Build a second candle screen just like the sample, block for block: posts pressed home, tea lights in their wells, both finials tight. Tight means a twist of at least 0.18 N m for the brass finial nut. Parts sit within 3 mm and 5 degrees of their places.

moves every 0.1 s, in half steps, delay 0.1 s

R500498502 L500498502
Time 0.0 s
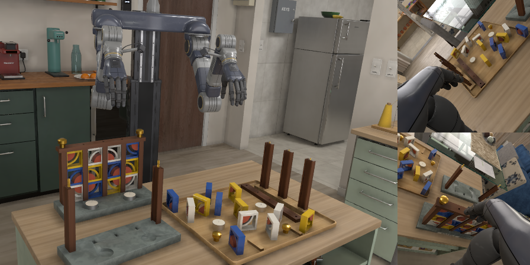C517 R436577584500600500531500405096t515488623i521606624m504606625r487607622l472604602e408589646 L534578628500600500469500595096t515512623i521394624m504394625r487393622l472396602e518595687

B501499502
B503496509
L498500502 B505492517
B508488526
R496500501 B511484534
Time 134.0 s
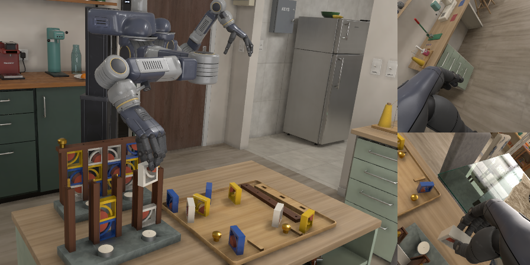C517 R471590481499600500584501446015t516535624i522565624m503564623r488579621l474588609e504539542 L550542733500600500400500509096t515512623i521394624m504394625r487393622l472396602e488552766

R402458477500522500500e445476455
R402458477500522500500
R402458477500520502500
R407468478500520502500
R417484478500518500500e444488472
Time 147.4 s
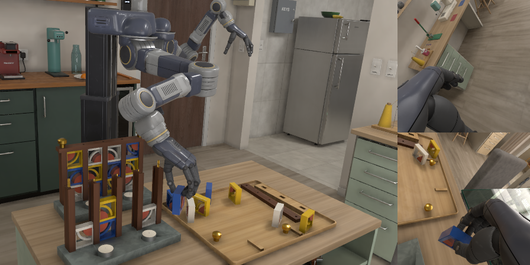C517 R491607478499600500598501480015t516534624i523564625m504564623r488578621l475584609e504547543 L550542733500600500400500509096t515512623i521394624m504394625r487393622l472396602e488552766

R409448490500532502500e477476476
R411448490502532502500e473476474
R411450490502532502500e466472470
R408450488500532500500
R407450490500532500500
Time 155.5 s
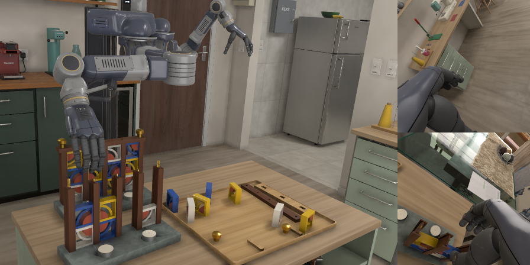C517 R444591478501600503551502414044t515517625i521576626m503576626r487577621l472579609e496538535 L550542732500600500400500509096t515512623i521394624m504394625r487393622l472396602e488552766

R569482557500536502500e594492591
R567482557500536500500e588490604
R568484559500536500500e580498618
R570488559500534500500e570506630
R569490555500534500500e557508636
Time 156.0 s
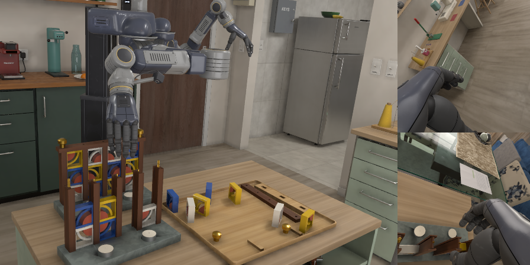C517 R464587494501600502518502402044t515517625i521576626m503576626r487577621l472579609e519537565 L550542733500600500400500509096t515512623i521394624m504394625r487393622l472396602e488552766

R569496555500536500500e540512643
R569502555500536500500
R569508555500536500500
R571512554502536500500
R571518554502536500500
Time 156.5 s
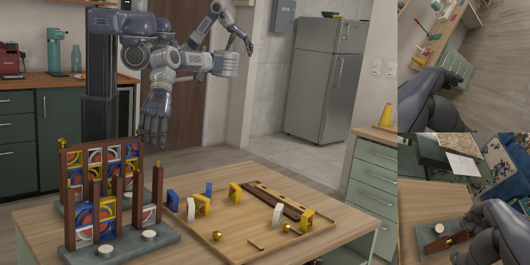C517 R483587510502600501484501401044t515517625i521576626m503576626r487577621l472579609e523543604 L550542733500600500400500509096t515512623i521394624m504394625r487393622l472396602e488552766

R571526554500536500500
R571534554500536500500
R571542554500538500500
R571548554500538500500
R568552553502536500500
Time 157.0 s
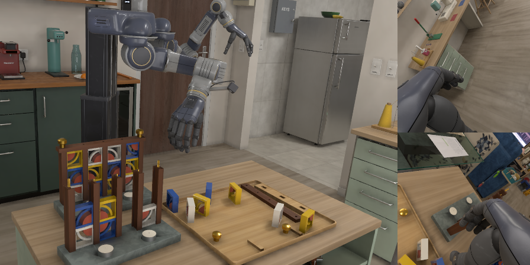C517 R503596526501600500451500413044t515517625i521576626m503576626r487577621l472579609e513556629 L550542733500600500400500509096t515512623i521394624m504394625r487393622l472396602e488552766

R566556551502536498500e480526522
R564560549502534498500e488518510
R564562549502534500500e494514501
R564562549500534500500e501512492
R564562551500534500500
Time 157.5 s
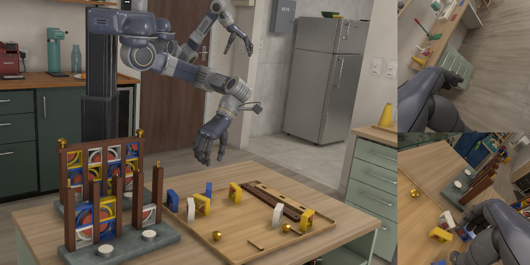C517 R522612541500600500425500433044t515517625i521576626m503576626r487577621l472579609e509562632 L550542733500600500400500509096t515512623i521394624m504394625r487393622l472396602e488552766

R564562549502534498500
R563560547502534498500
R554552541502530500500
R540538531500522500500
R524522518500514498500
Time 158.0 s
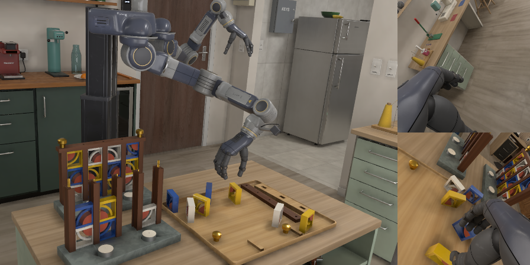C517 R539628555499600499409499458044t515517625i521576626m503576626r487577621l472579609e512564624 L550542733500600500400500509096t515512623i521394624m504394625r487393622l472396602e488552766

R509508506502506498500
hold
hold
hold
hold
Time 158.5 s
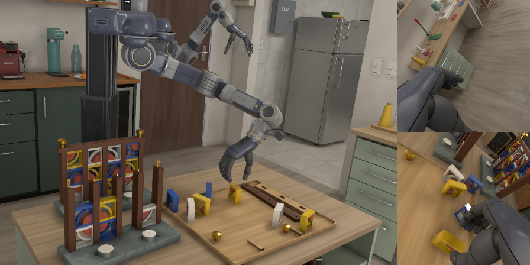C517 R541630557500600500407500462044t515517625i521576626m503576626r487577621l472579609e513564623 L550542733500600500400500509096t515512623i521394624m504394625r487393622l472396602e488552766

hold
R499502496
hold
R497500496
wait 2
R498516498t500504500i500496500m501496500r500496500l500496500e503500493
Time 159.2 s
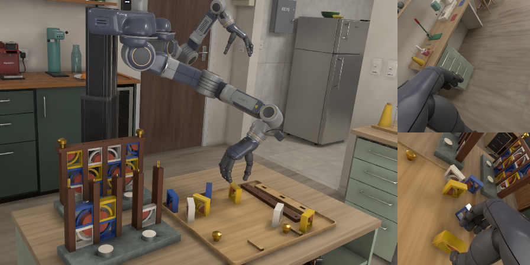C517 R541630556500600500407500462044t515517625i521576626m503576626r487577621l472579609e513564623 L550542733500600500400500509096t515512623i521394624m504394625r487393622l472396602e488552766

R500534498t501505499i500497499m501498499
R500534498t500503500i500496500m500497500r500497500
R500526498t500506499i500497500m500498500r500498500
R498514498t499500500i500499500
Rt500499500m500499500
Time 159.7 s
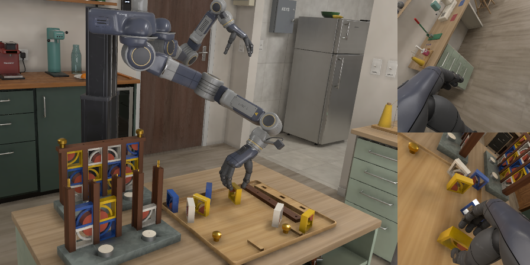C517 R542637556500600500407500462034t515523624i521572625m504573625r487573621l472575609e513566621 L550542733500600500400500509096t515512623i521394624m504394625r487393622l472396602e488552766

Ri500501500
hold
Rt501507500i500497500m500496500r500505500l501505500
Rt500509500i501495500m500494499l502504500
Rt501512499i501492498m500493497l502504500
Rt501512498i501492498m500493497l502503500
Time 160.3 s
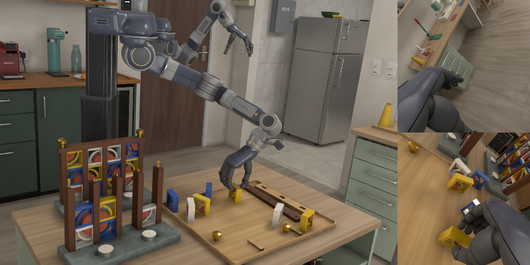C517 R541637556500600500407500462023t515529624i522567625m504567624r487577621l474579609e513567621 L550542733500600500400500509096t515512623i521394624m504394625r487393622l472396602e488552766

Rt502512498i500493498m500493497l501503500
Rt502512498i500493498m500493497l501503500
Rt501514497m500493497l500503500
Rt500514496i500493498l500503500
Rt499514496i499493498l500503500
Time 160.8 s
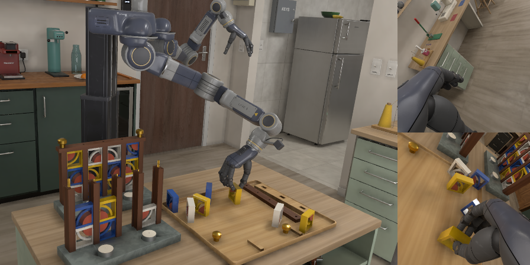C517 R541637556500600500407500462015t516534625i523564624m504563622r487578621l475583609e513567621 L550542733500600500400500509096t515512623i521394624m504394625r487393622l472396602e488552766

Rt498514496l500503500
Rl500503499
hold
hold
R497476496
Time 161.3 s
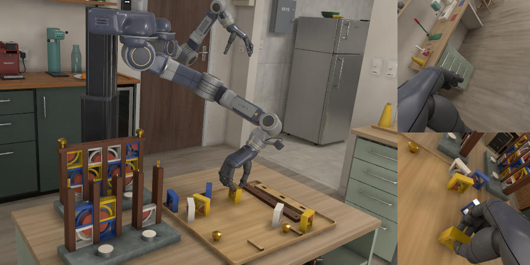C517 R541637556500600500407500462015t515534625i522564624m504564622r487578621l474587609e513567621 L550542733500600500400500509096t515512623i521394624m504394625r487393622l472396602e488552766

R494452487500496500500
R481446461502484500500e503484508
R466452435502474500500e503488504
R457456418500468500500e502498498
R454462413500466500500e503502491
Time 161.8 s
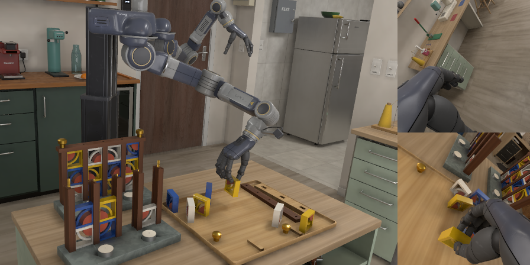C517 R535624543500600501415500447015t514533625i522564624m504564622r487578621l474587608e514563622 L550542733500600500400500509096t515512623i521394624m504394625r487393622l472396602e488552766

R454464413500464500500e506500487
R456464412500464498500e509498480
R456464412500464498500e513494471
R454464413498464500500e516488465
R450464416498464500500e517484460
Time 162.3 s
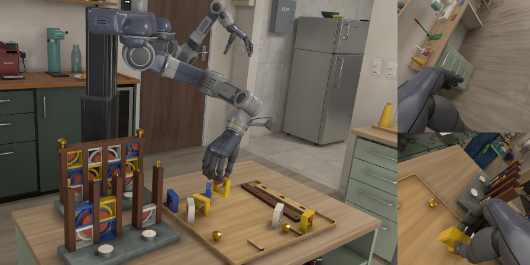C517 R524615519500600501438501421015t514533625i522564624m504564622r487578621l474587608e517562615 L550542733500600500400500509096t515512623i521394624m504394625r487393622l472396602e488552766

R449464420500464500500e518480456
R443464423500464500500e519474450
R440464428500464498500e518470444
R437466434500464498500e517462436
R434466439500464500500e514458432
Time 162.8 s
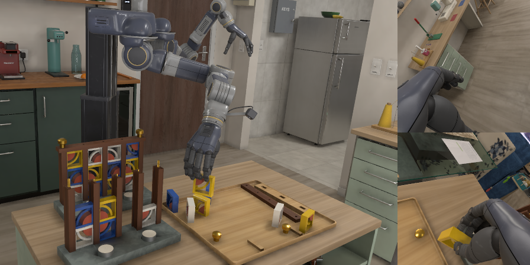C517 R510606500501600502465502406015t514533625i522564624m504564622r487578621l474587608e521556604 L550542733500600500400500509096t515512623i521394624m504394625r487393622l472396602e488552766

R429464446500464500500
R426464450500464500500
R421464455498464500500
R417462458498464500500
R412462463500464500500e476470399
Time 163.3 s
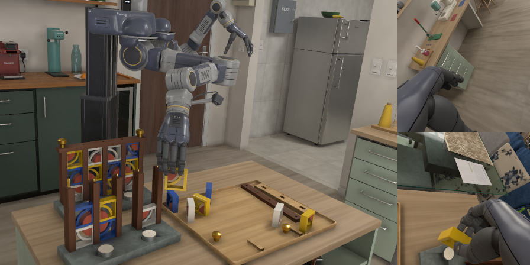C517 R488595485500600502502502400015t514533625i522564624m504564622r487578621l474587608e522544576 L550542733500600500400500509096t515512623i521394624m504394625r487393622l472396602e488552766

R409464470500464500500e465464395
R408464474500464500500
R406464476500464502500
R403462479500464502500
R403464479500464500500e420466405
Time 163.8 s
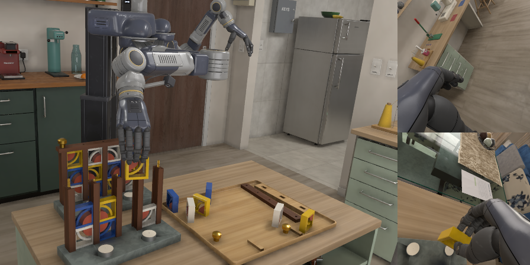C517 R463585477499600502535503407015t514533625i522564624m504564622r487578621l474587608e509536547 L550542733500600500400500509096t515512623i521394624m504394625r487393622l472396602e488552766

R403464479502464500500
R405466481502464500500
R410476484500466500500
R420490484500472500500e411490449
R450516491500484500500e446502471
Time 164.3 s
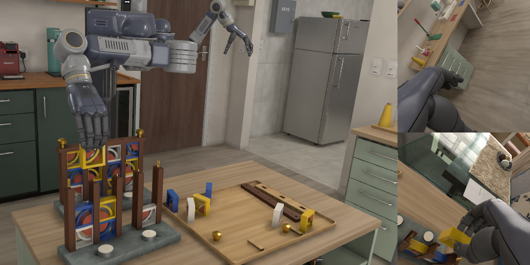C517 R438578471498600503563504423015t514533625i522564624m504564622r487578621l474587608e483530527 L550542732500600500400500509096t515512623i521394624m504394625r487393622l472396602e488552766

R482534499e484514491
R498526502
R502508502498500500500
hold
hold
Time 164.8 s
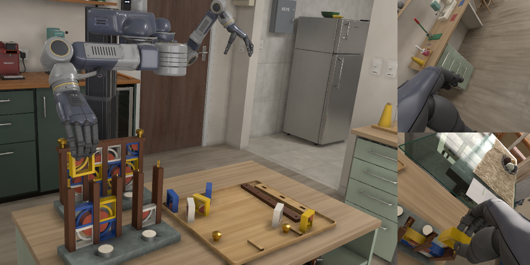C517 R436583471498600502566503425015t514533625i522564624m504564622r487578621l474587608e481532525 L550542732499600500400500509096t515512623i521394624m504394625r487393622l472396602e488552766

hold
hold
R498498502
R499496504
hold
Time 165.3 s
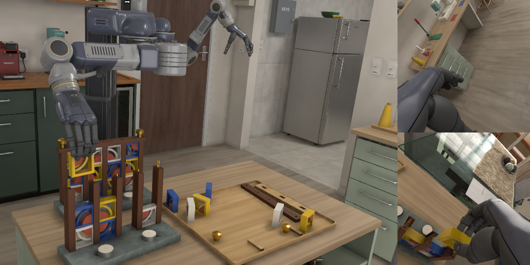C517 R436583471498600502565503424015t514533625i522564624m504564622r487578621l474587608e481532525 L550542732500600500400500509096t515512623i521394624m504394625r487393622l472396602e488552766

R496498503
hold
hold
R498500500502500502500
R500506500505502503500
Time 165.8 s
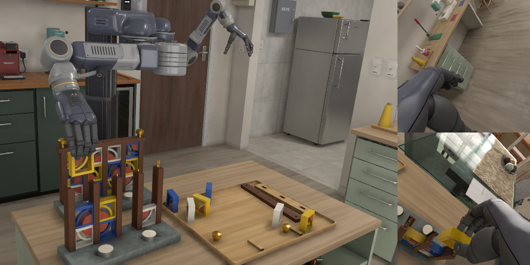C517 R436583471497600503565504424015t514533625i522564624m504564622r487578621l474587608e481532525 L550542732500600500400500509096t515512623i521394624m504394625r487393622l472396602e488552766

R500508502505504505500
R500508502
R498508502502502502500
R496510503
R496510503
